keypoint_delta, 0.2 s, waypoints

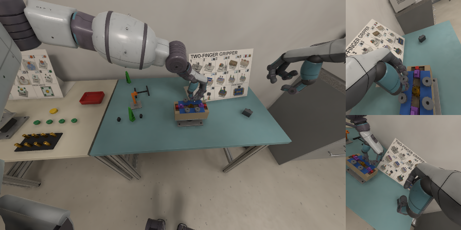R 382 258 346, 0 100 0, -26 0 97, 13, tips 24 34 133, 26 82 135, 9 54 93. L 121 419 469, 0 100 -5, -84 -3 -54, 17, tips 22 -37 153, 34 -75 155, 9 -74 155. Base. Head 11 51. Camera 558, 0 77 63, 100 0 0

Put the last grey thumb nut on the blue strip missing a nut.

R500500500501501496499501505t500500500i499501500m500500500 L500504502512500505487500488t501486496i499507498m500507497 B500500500
